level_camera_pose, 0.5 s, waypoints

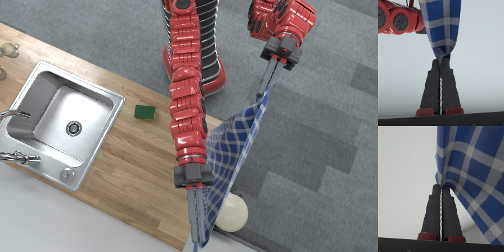R 17 487 -126, 8 -31 -95, 100 0 8, 2. L 165 504 167, -45 -16 -88, 89 1 -46, 2. Camera 1138, 0 98 18, 100 0 0
R504622219508469405600500508002 L541626292455484412589501454002

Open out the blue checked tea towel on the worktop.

R504622218507470405600500507000 L542626292455483412589500455000
